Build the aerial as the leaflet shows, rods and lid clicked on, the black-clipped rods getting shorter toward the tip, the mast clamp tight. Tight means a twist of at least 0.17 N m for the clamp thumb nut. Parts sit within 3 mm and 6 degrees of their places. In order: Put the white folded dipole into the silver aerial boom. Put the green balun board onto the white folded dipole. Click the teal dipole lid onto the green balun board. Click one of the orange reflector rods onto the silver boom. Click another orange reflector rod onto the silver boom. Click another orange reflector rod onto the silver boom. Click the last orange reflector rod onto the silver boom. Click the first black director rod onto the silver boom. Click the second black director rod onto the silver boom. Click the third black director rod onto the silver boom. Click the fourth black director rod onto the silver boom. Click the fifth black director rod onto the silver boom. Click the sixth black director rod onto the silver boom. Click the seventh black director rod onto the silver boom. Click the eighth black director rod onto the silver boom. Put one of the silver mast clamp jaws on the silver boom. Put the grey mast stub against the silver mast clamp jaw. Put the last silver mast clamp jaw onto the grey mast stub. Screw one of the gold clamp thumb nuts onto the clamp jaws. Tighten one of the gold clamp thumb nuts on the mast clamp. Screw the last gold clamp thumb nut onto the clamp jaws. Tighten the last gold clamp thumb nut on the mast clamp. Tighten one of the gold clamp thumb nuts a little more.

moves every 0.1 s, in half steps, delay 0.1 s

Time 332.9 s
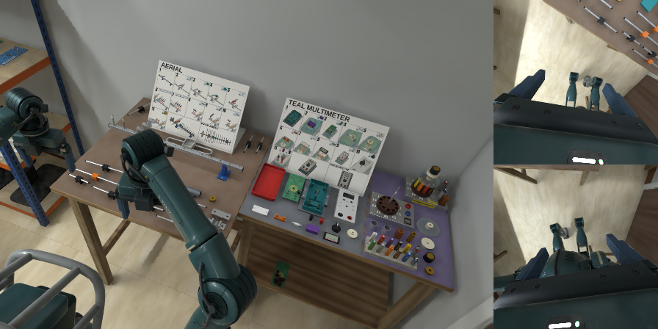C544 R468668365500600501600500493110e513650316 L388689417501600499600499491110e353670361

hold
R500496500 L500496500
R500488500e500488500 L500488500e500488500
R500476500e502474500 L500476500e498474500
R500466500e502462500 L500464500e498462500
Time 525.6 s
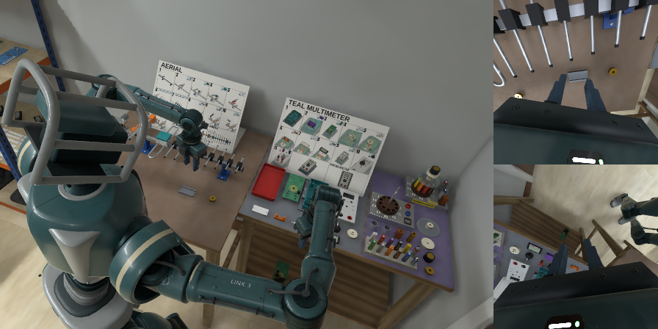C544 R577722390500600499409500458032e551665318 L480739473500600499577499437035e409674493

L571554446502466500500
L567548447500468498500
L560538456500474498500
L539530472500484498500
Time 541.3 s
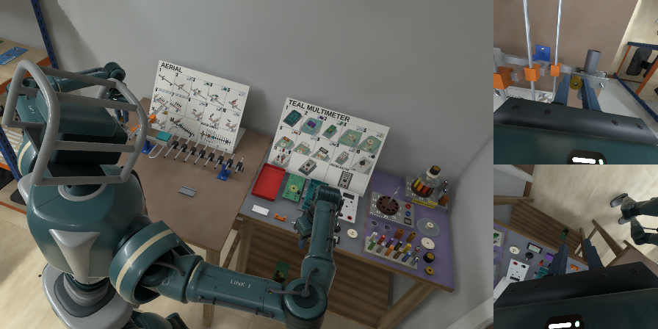C544 R577722390500600499409500458032e551665318 L403733531500600501408499538022e347676480

L500500500500500500514
L500500500500492500510
L500500500500454500500
L500500500500414502500
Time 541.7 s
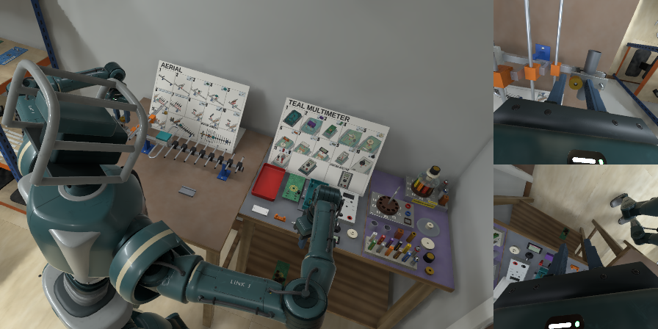C544 R577722390500600499409500458032e551665318 L403733531500600501405499532032e347676480

L500500500500394502500
L500500502500390500500
L498500502502390500500
L500500500500392500500
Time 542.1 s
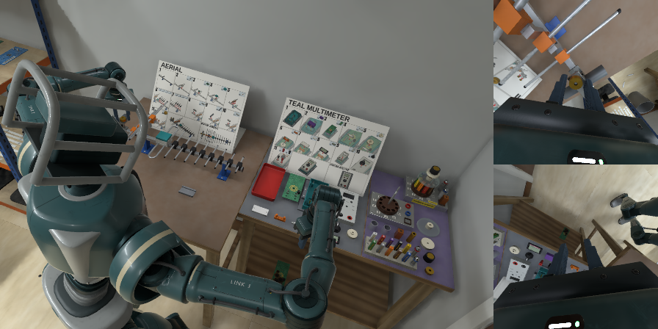C544 R577722390500600499409500458032e551665318 L403733531498600500410499456032e348676480

L500500500500390500500
L500500500500390500500e498496500
L500500500500390500500
L502500500500390500500
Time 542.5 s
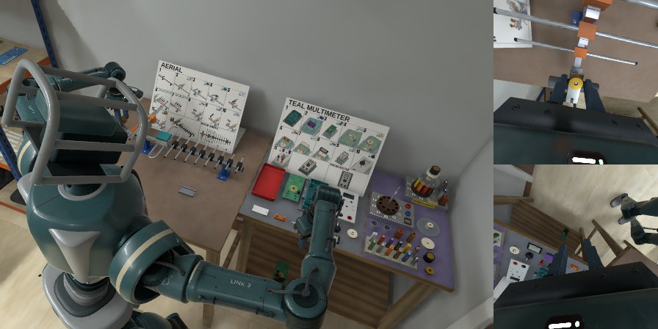C544 R577722390500600499409500458032e551665318 L402733530498600499472499404032e348676480

L500500500500390500500
L500500500500392500500
L500500500500390500500
L500500500500392500500
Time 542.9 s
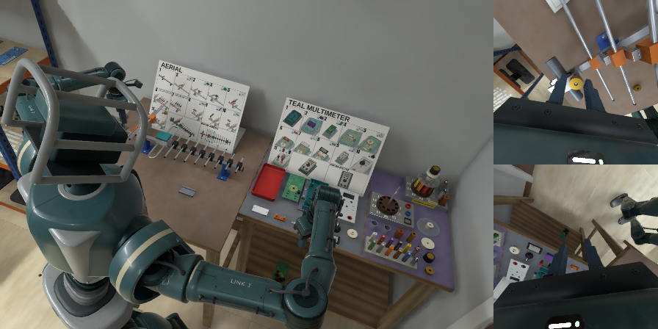C544 R577722390500600499409499458032e551664318 L402733530499600498551499414032e348676480

Re498500500 L500500500500390500500e500494500
L498500500500388500500
L500498500502390500500
L498502498500390500500
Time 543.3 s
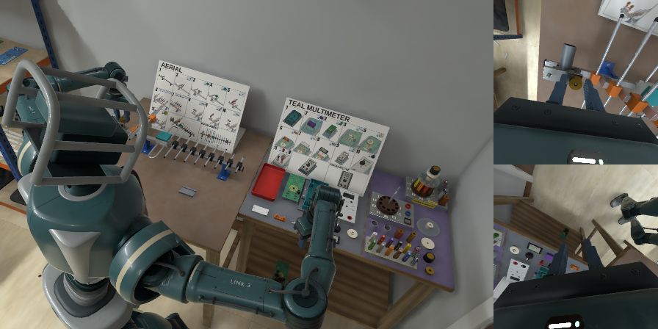C544 R577722390500600499409500458032e551665318 L403733529501600499598499479032e348676480

L500502500500390500500
L500500500500390500500
L502500500500388500500
L500500500500390500500
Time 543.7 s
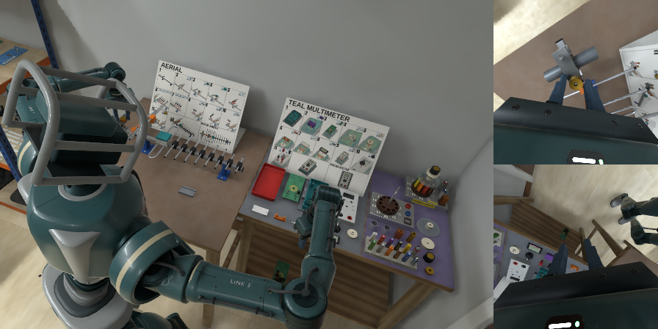C544 R577722390500600499409500458032e551664318 L404733529501600500581499558032e348676480

L500500500500392500500
L500500502500392500500
L502500502500390500500e498496500
L500500500502398500485
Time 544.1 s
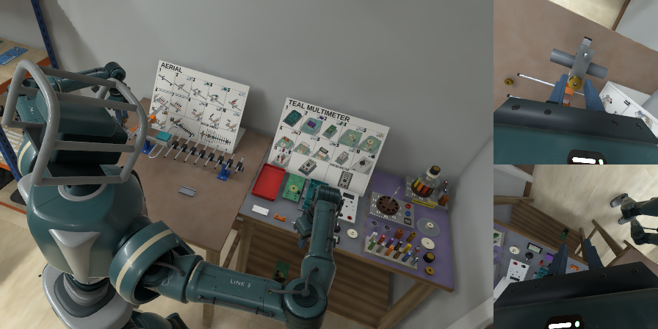C544 R577722390500600499409500458032e551664318 L404733530501600500513500599032e348677480

L500500500502436500500
L500500500500486500500
L500500502500542500500
L500500502500588500500
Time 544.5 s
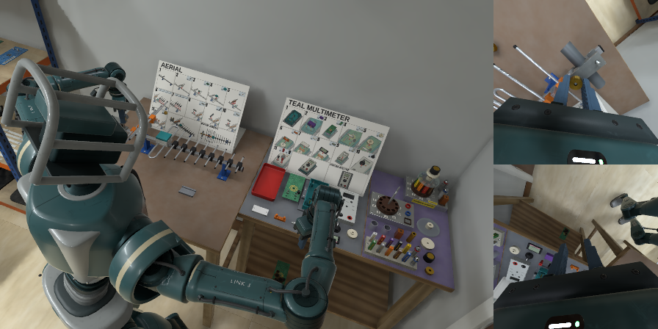C544 R576722390500600499409499458032e551664318 L404733530501600501480499598023e348676480

L500500502500608500494
L500500502500610500500
L500500502500610500500
Re500500502 L500500500500612500500e500494500
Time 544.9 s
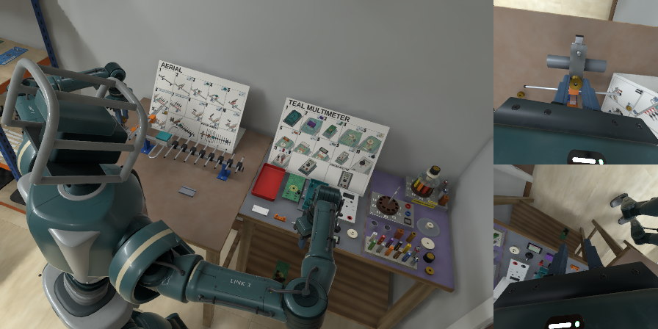C544 R577722390500600499409500458032e551664318 L404733530501600500554499584022e348676480

L500500500500612500500
L500500500500610500500
L500500502500612500500
L500500502500610500500
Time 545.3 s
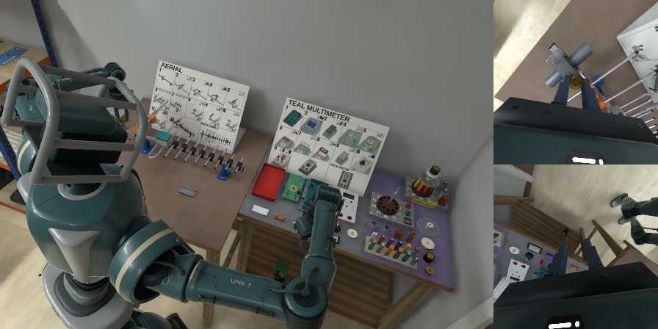C544 R577722390500600499409499458032e551664318 L403733529501600499599499516022e347676480

L500500500500608500500
L498500500500610500500
L498500500500610502500
L500500500500610502500
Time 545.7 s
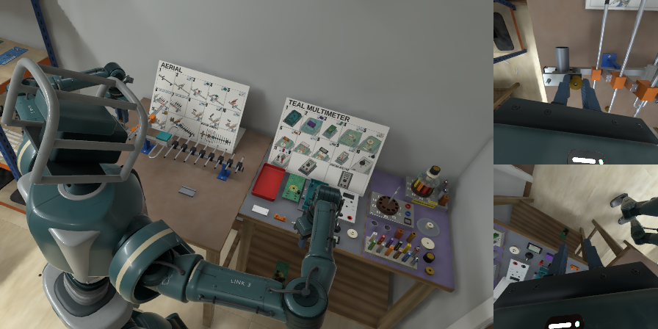C544 R577722390500600499409499458032e551664318 L403733529500600499579499438022e347676480

L500500500500610500500
L500500500500612500500
Re498500500 L500500500500610500500e500494500
L498500500500610502500
